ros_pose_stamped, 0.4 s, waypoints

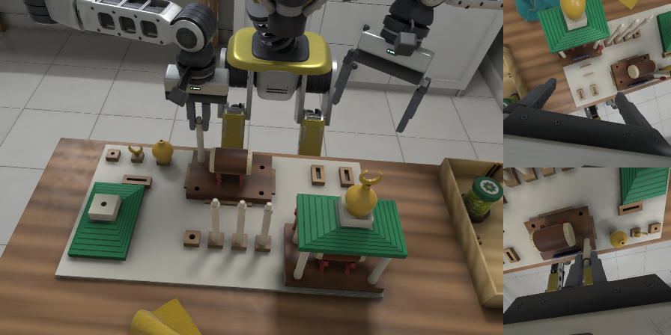R 343 -174 149, 0 0 -100, 0 -100 0, 15. L 395 129 257, 30 -17 -94, -50 -87 0, 110. Base. Camera 925 -79 701, -65 2 -76, -4 100 6
right_pose: {position: {x: 0.3430, y: -0.1739, z: 0.1490}, orientation: {x: 1.000, y: 0.000, z: 0.000, w: 0.002}}
right_gripper: {position: 0.0146}
left_pose: {position: {x: 0.3950, y: 0.1290, z: 0.2574}, orientation: {x: 0.951, y: -0.255, z: 0.168, w: 0.047}}
left_gripper: {position: 0.1095}
base: {forward: 0.0000, left: 0.0000, turn_left: 0.000}

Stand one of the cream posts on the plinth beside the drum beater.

right_pose: {position: {x: 0.3427, y: -0.1743, z: 0.1424}, orientation: {x: 1.000, y: 0.000, z: 0.000, w: 0.001}}
right_gripper: {position: 0.0000}
left_pose: {position: {x: 0.3949, y: 0.1289, z: 0.2572}, orientation: {x: 0.951, y: -0.255, z: 0.168, w: 0.047}}
base: {forward: -0.0002, left: 0.0000, turn_left: 0.000}
